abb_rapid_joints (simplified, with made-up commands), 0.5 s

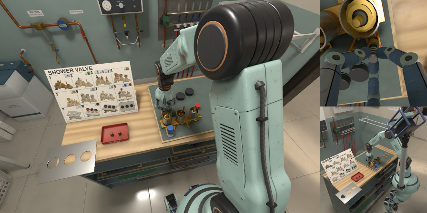R joints -4 25 105 -1 44 -36, 469 33 93, -1 0 -100, 76 65 -1, 11, tips 0 -14 146, 11 6 146, -12 7 146. Torso joints 285. Base. Head -17 52. Camera 45 188 669, 59 -18 -78, -30 -96 0
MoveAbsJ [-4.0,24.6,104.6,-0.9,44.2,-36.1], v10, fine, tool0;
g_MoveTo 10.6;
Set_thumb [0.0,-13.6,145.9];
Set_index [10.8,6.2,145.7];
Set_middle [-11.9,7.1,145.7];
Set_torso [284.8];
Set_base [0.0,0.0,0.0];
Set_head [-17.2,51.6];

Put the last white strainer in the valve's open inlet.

MoveAbsJ [-3.8,25.3,104.9,-0.6,43.2,-36.6], v20, fine, tool0;
g_MoveTo 0.0;
Set_thumb [0.0,-4.1,141.4];
Set_index [-0.2,-0.8,139.7];
Set_middle [0.1,-0.9,138.7];
Set_base [-0.1,0.2,0.0];
